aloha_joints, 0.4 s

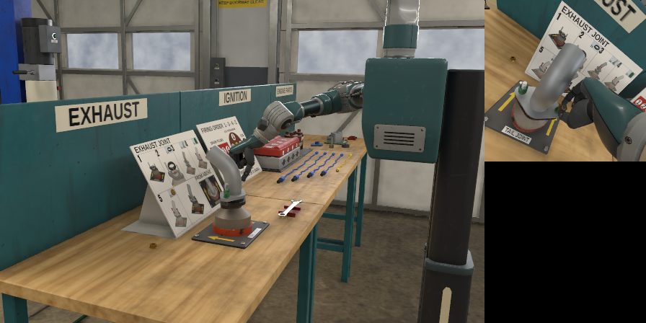R joints 75 63 -91 125 -139 62 -105, 496 -149 165, 2 10 -99, 100 4 2, 2, tips 15 35 123, 16 60 125, 6 44 71, -10 40 62, -21 39 57. Torso joints 800. Base. Camera -4 1110 491, 36 -91 -20, -93 -37 2
[1.308, 1.091, -1.591, 2.183, -2.432, 1.087, -1.840, 0.02, 0.015, 0.035, 0.123, 0.016, 0.060, 0.125, 0.006, 0.044, 0.071, -0.010, 0.040, 0.062, -0.021, 0.039, 0.057, 0.800, 0.000, 0.000, 0.000]

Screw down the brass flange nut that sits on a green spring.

[1.284, 0.826, -1.522, 2.112, -2.391, 1.747, -1.082, 0.00, 0.018, 0.055, 0.115, 0.019, 0.041, 0.117, 0.006, 0.044, 0.066, -0.010, 0.040, 0.058, -0.021, 0.040, 0.054, 0.800, 0.000, 0.000, 0.000]
